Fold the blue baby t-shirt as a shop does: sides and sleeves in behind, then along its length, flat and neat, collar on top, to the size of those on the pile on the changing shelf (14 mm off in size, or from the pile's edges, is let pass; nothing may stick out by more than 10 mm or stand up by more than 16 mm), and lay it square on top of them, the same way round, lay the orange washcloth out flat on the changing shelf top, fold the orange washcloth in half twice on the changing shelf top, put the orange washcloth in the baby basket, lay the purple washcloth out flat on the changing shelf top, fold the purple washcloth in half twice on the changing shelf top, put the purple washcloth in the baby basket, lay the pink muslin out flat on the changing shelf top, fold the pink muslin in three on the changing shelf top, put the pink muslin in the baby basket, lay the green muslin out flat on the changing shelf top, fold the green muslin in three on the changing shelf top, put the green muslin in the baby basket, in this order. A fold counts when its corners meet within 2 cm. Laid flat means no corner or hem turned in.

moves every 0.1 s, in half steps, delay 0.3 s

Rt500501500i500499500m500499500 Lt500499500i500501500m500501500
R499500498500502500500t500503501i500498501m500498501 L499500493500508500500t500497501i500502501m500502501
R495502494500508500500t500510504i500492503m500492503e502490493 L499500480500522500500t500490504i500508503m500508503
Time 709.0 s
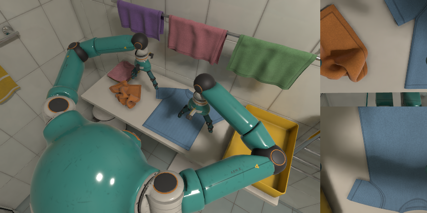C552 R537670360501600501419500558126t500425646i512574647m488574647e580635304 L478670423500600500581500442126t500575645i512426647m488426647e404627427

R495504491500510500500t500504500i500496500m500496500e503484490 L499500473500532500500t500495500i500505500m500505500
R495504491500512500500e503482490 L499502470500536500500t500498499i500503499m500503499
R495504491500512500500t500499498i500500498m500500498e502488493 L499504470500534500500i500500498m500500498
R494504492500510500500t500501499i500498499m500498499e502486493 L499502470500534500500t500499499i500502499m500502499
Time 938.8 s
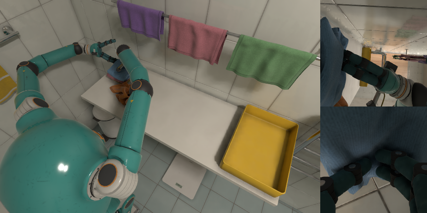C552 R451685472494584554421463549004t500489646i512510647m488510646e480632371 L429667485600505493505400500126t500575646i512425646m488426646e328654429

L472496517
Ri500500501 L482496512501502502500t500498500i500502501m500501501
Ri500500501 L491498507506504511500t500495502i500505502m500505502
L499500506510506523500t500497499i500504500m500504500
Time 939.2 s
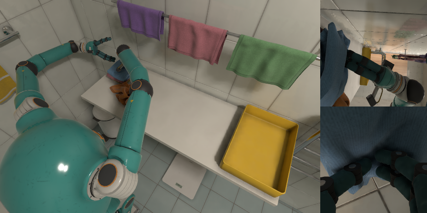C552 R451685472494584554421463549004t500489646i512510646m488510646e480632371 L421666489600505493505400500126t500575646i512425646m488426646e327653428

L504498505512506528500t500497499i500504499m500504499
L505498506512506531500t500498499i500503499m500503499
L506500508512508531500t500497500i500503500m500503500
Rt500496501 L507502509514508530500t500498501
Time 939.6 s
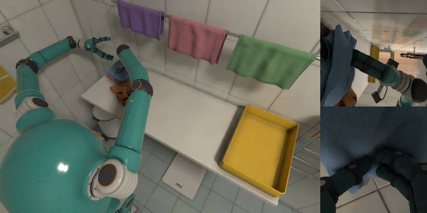C552 R451685472494584554421463549004t500489646i512510647m488510646e480632371 L420665490598516490516401494124t500571646i512430647m488430647e328651429

L511502507514508530500t500492502i500506502m500507502
L511502507514506530500t500497500i500504500m500505500
L511502507514506530500t500498499
L508504507512508531500t500496498i500502499m500502499
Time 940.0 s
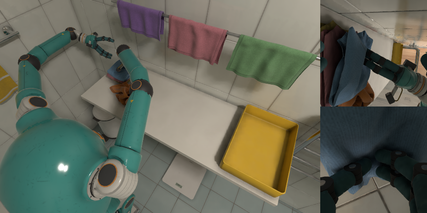C552 R451685472494584554421463549004t500489645i512510647m488510646e480632371 L422666492590542487539410481115t500567647i512434647m488435647e335645433

L508504504512508531500t500498499i500503499m500503499
L510506503514508530500t500494500i500504500m500504500
L510508503514506530500t500497500i500504500m500505500
L511512501514506530500t500493500i500505500m500505500
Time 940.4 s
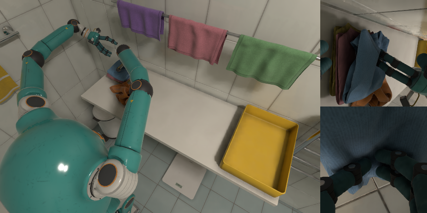C552 R451685472494584554421463549004t500489645i512510647m488510646e480632371 L424667493577562488557423470105t500562646i512439647m488440647e341641435

L513514500514508530500m500505500e529478508
L513514500514508530500t500495500i500504500m500505500
L514516499512508531500t500494500i500505500m500505500
Rt500496502 L513514500512508528500t500499500i500505500m500505500
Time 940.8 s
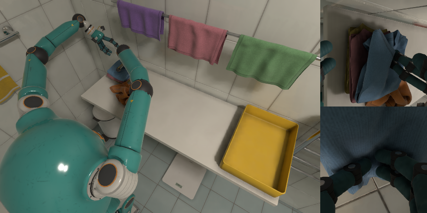C552 R451685472494584554421463549004t500489645i512510647m488510646e480632371 L425670493561579491570441460093t500555646i512444647m488446646e347637437

Ri500501500 L507512499507504518500t500499500i500505500
L503504500t500499500
Lt500497500
Li500503500m500504500
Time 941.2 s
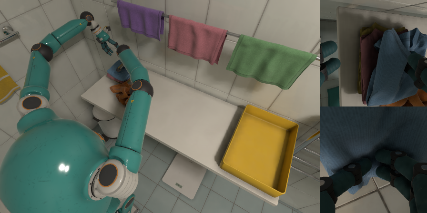C552 R451685472494584554421463549004t500489645i512510647m488510646e481633371 L427673493545589496577459452085t500552646i512450647m488451646e354634438

R500500500t500492501i500505499m500504500 Li500501500m500501500
R498472497t500490501i500507499m500506500 Lt500496500i500504500m500503500
R495444494i500505500m500504500e495464497 Lt500499500i500499500m500498500
R491436492500500497500t500489500i500509501m500509500 Li500499500
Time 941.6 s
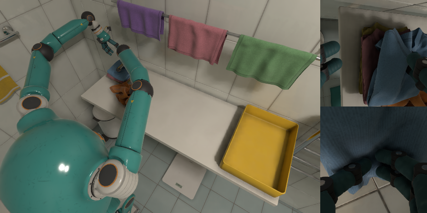C552 R451685472494584554421463549006t500488645i512511646m488511646e481632371 L427673493545589496577459452080t500550646i512452647m488454646e354634438

R488446494501500494500t500497499i500505501m500505500 Lm500498500
R484460500501502494500t500492499i500511500m500512500 Lt500501500
R485466504501502494500t500495499
R491482502t500496500i500506500
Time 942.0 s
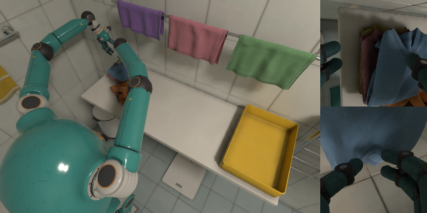C552 R449673470495584554421464549026t500476646i512520646m488519646e479625370 L427673493545589496577459452079t500548646i512452647m488452647e354634438

hold
hold
hold
L500500500
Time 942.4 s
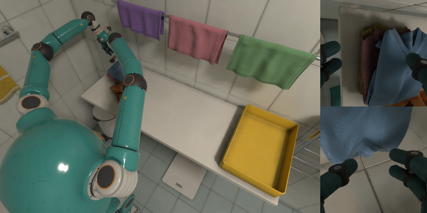C552 R447668471498584554420466550039t500471646i512527646m488528646e475624370 L427673493545589496577459452080t500549646i512452647m488452647e354634438

R503500498 L503500498 B500500501
R508500497500502500500 L509500495500502500500 B501501503
R512500493 L515500493 B502501506
R518502491500504500500 L521500494500504500500 B503501508
R523502487500504500500 L525500490500504500500 B504501510
R526500484500506500500 L530500486500506500500 B505502512
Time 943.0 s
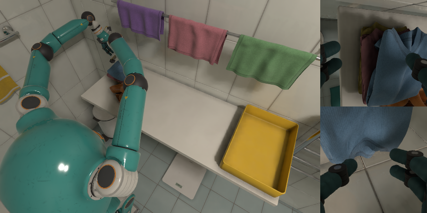C552 R447668471498584554420466550039t500471646i512527646m488528646e477623370 L428673493545589496577459452080t500549646i512452647m488452647e354634438

R529500482500506500500e537482486 L534500485500506500500 B505502514
R532500479500506500500e537476486 L539502484500506500500 B505503516
R537498476500508500500 L542500482500508500500 B506503518
R540498473500508500500 L548500480500508500500 B507503520
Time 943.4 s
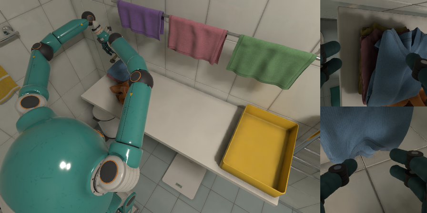C552 R448668471498584555420466550039t500471646i512527646m488528646e482620373 L428673493545589495577459452080t500549646i512452647m488452647e353634439

R544500472499508498500 L551500480500508500500 B507503521
R547500473499508498500 L554502478500508500500 B508503521
R546498471500510500500 L553500476502508499500 B508503522
R548500470500510500500 L555500476502510499500 B508503523
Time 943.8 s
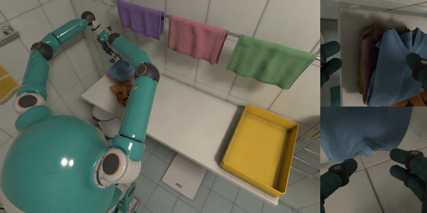C552 R447668471498584555420466550039t500471646i512527646m488528646e489616377 L428673493544589496577459452080t500549646i512452647m488452647e352634440

R549500469500510500500e543480476 L557500475500510500500 B508504524
R549500469500510500500e544480472 L557500475500510500500 B508504524
R549500469500508500500e543482474 L555500476500510500500 B508504524
R549500469499508498500e540482473 L557500475500510500500 B509503524
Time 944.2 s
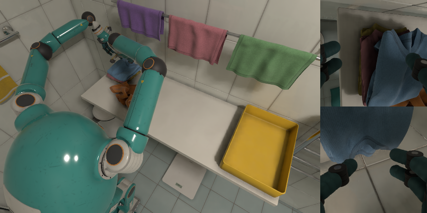C552 R448668471498584555421466550039t500471646i512527646m488528646e495612381 L428673493545589496577459451080t500549646i512452647m488452647e351635442

R546500468497510500500 L555500476500508500500 B508503523
R548500470498510501500 L554500478500508500500 B508503523
R544500472500508500500 L551502477500508500500 B508503521
R542498472500508500500 L549500479499508498500 B507503520
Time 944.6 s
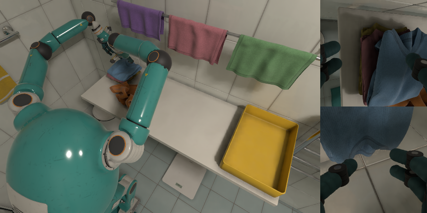C552 R447668471498584555420466550039t500471646i512527646m488528646e499608386 L428673493545589496577459451080t500549646i512452647m488452647e350635443

R540500476499508498500 L546500481499508498500 B506503519
R535500477499508498500 L541498480500508500500 B506503518
R531500478500506500500e522488480 L536498481500506500500 B506503516
R529500482500506500500 L533502487500506500500 B505502514
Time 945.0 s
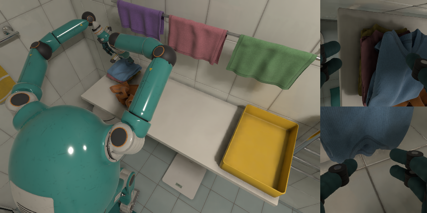C552 R448668471498584555420466550039t500471646i512527646m488528646e503607390 L428673493545589496577459452080t500549646i512452647m488452647e349635443

R524500486 L531500488500506500500 B504502512
R521498488500504500500 L524498488500504500500 B504501510
R517500489 L518500491500502500500 B503501508
R511500494500502500500 L512500496500502500500 B502501506
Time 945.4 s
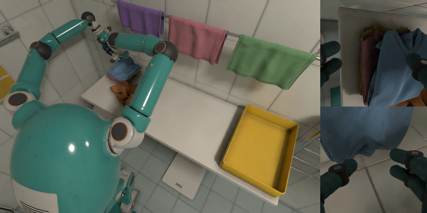C552 R447668471498584555420466550039t500471646i512527646m488528646e505605393 L428673493545589496577459451080t500549646i512452647m488452647e348635444

R505500496 L506500498
L502500499
R502500499
hold
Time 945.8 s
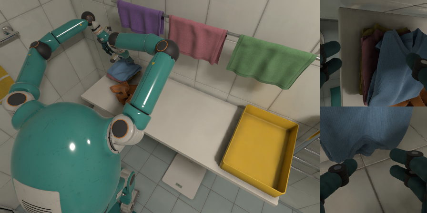C552 R447668471498584555420466550039t500471646i512527646m488528646e505604395 L427673493545589496577459452080t500549646i512452647m488452647e348635444

hold
hold
R491500517493504491500t500502500i500499500m500499500 L481492508495500494500t500495500i500505500m500505500
R482500535485506481500t500506499i500496500m500496500 L463486514490502487500t500491500i500509500m500509500
R472502545481508477500t500502500i500499500m500499500 L454488519487502487500t500489500i500511500m500511500
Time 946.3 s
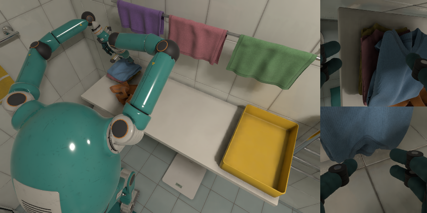C552 R447668471498584555420466550039t500471646i512527646m488528646e506604394 L428673493545589496577459452080t500549646i512452647m488452647e348635444

R473506547481508477500t500506498i500495499m500495499 L457494516487502487500t500499500i500502500m500502500
R476514547481508477500t500502500i500497500m500497500 L463500514489502486500t500499500i500502500m500502500
R477520549481508477500t500503500m500497500 L466504515490500485500t500491500i500509500m500509500
R479524545484506480500t500501501i500498501 L472508512492500486500t500488500i500512500m500512500
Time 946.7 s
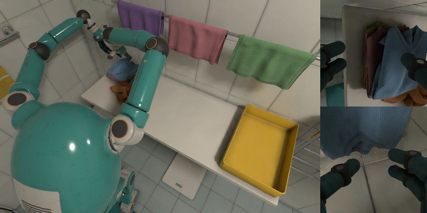C552 R444668477510588547419479555034t500475645i512525646m488526646e493605401 L421671495550586490574451454064t500541646i512460647m488460647e346636444

R484524538488506484500t500503500i500497500m500497500 L479510509494500489500t500488500i500512500m500512500
R488524533489506486500t500509497i500492498m500492498 L484510505495500494500t500498500i500502500m500501500
R488522527492504486500t500502500i500498500m500499500 L487508506495500494500t500492498i500506499m500505499
R492514516497502492500t500497501i500502501m500501501 L492504503t500498500i500501500m500501500
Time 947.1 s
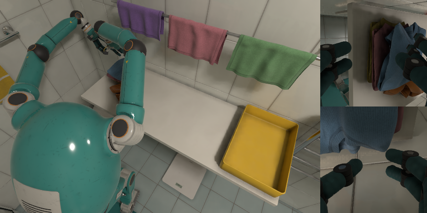C552 R440673488528591532421503561027t500478645i512522647m488522646e466617411 L414672498560578483567439457046t500532646i512469647m488469647e343640444

Lt500492498i500506499m500506499
Ri500502500 Lt500498500i500503500m500503500
L500500500t500496499i500504499m500503499
Lt500491497i500507498m500507498
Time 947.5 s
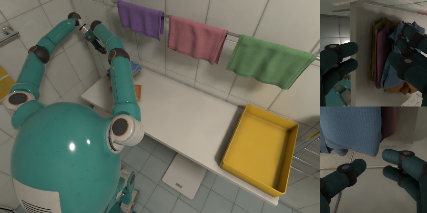C552 R438677492535590526423512563023t500480645i512520647m488520646e453626412 L412673499563575481565436459035t500526645i512474646m488473646e343642444

Lt500499500i500501500m500501500
Lt500496500i500504500m500504500
L500500500t500506503i500497502m500498502
Lt500505502i500497501m500498501
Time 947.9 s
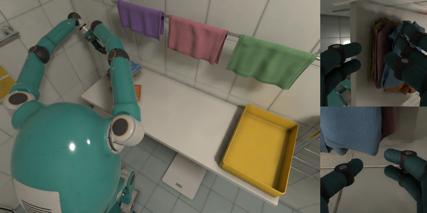C552 R438676492535590526423512563025t500478645i512521646m488521647e453626412 L412673499563576481565436459025t500520644i512479645m488478645e343642444

Lt500505501
hold
Rt500499500i500501500m500501500
R502512503
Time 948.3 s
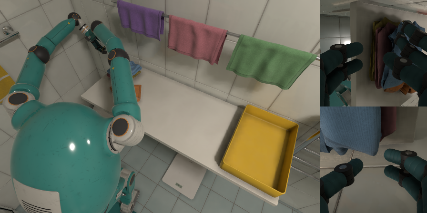C552 R438676492535590526423512563025t500478645i512521646m488521647e453626412 L412673499563576481565436459028t500523646i512478647m488478646e343642444

R505532506t500499500i500501500
R503542508
R501534504
R501522502
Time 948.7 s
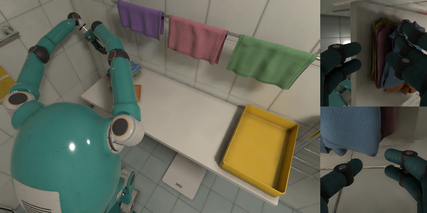C552 R439678493535590526423512563027t500478645i512521646m488521647e453626412 L412673499563576481565436459030t500524646i512477647m488477646e343642444

R503514500
R503510500
hold
hold
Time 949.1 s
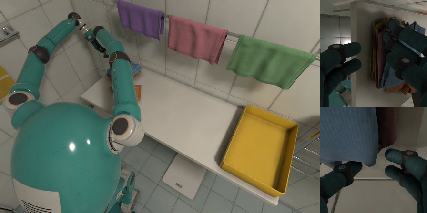C552 R439685494535590526423512563027t500477645i512522646m488522647e454630413 L412673499563576481565436459030t500524646i512477647m488477646e343642444

hold
R502502496m500499500
R503504495t500503499i500498500m500497499
R505504496t500507498i500495499m500494498
R505504496t500508498i500494499m500494498
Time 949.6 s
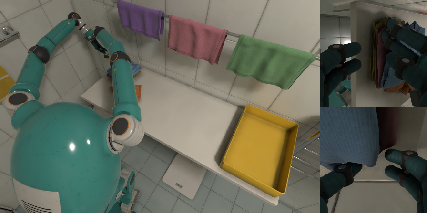C552 R439685494535590526423511563027t500477645i512521646m488522647e454630413 L412673499563576481565436459030t500524646i512477647m488477646e343642444

R503502498t500510497i500492498m500492498
R503500498t500505499i500495499m500495499
R503498498t500500501i500499500m500499500
R503498498t500499501i500500501m500500501
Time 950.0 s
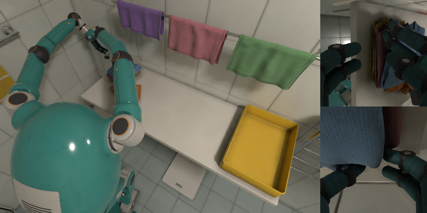C552 R440686493535590526423511563017t500483644i512518645m488517645e457629413 L412673499563576481565436459030t500524646i512477647m488477646e343642444

R503498498t500500501i500499501m500499501
Rt500501500i500498500e500490497
R502500496t500502500m500498500
Ri500498500m500498500
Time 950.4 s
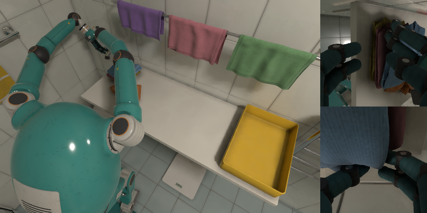C552 R441686492535590526423511563010t500487643i512514645m488513645e459628413 L412673499563576481565436459030t500524646i512477647m488477646e343642444

R503500498t500502500
R503498498i500498500m500498500
R503498498t500502500
Ri500498500m500498500
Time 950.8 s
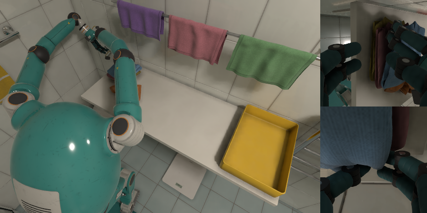C552 R441686491535590526423512563006t500488644i512513645m488511645e459627413 L412673499563576481565436459030t500524646i512477647m488477646e343642444

R502500499t500502500i500498500
Ri500497499m500498499
Rt500503499i500497499m500497499
Ri500497499
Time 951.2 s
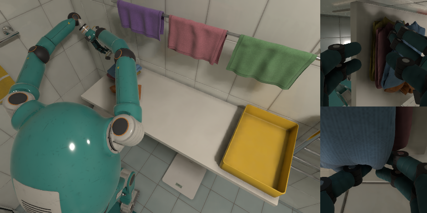C552 R442686491535590526423511563003t500490644i512511646m488509645e460626413 L412673499563576481565436459030t500524646i512477647m488477646e343642444

Rt500503499
Ri500497499
Rt500503499m500497499
Ri500497499
R500498500t500503499
R502494499502500503500t500504499i500496499m500497499
R500490497506500508500
R503486498507500509500t500504498m500496499 L500500500
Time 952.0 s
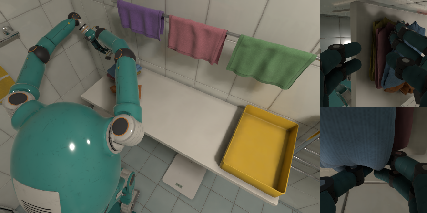C552 R442685491535590526423512563000t500492643i512509645m488507645e460626413 L412673499563576481565436459030t500524646i512477647m488477646e343642444

R503486498507500509500t500505498i500495499
R502486496507500509500i500495498m500496499
R502486496507500509500t500505498m500496499
R500486497506500511500t500506498i500494498m500495499
